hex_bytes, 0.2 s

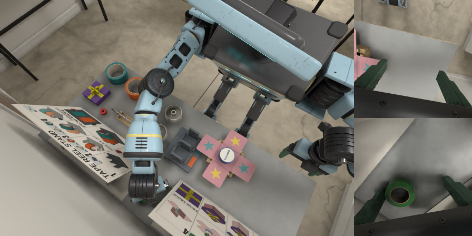R -101 827 72, 0 100 0, 93 0 38, 109. L 395 692 150, 0 100 0, 82 0 -58, 94. Base. Camera 1644, -1 91 42, 100 1 0

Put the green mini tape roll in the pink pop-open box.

80080080080080080056E80080080080080080025B800800800
